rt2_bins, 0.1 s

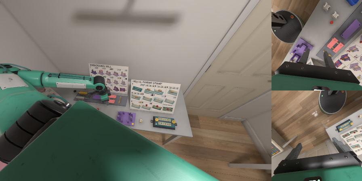R 406 -411 495, 0 0 -100, 0 100 0, 110. L 347 420 207, 0 0 -100, 67 74 0, 50. Base. Head 29 52. Camera 119 36 827, 54 30 -78, 48 -88 0

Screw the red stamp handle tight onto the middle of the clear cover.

0 128 128 128 128 128 128 0 124 146 127 128 128 126 138 128 128 128 128 128
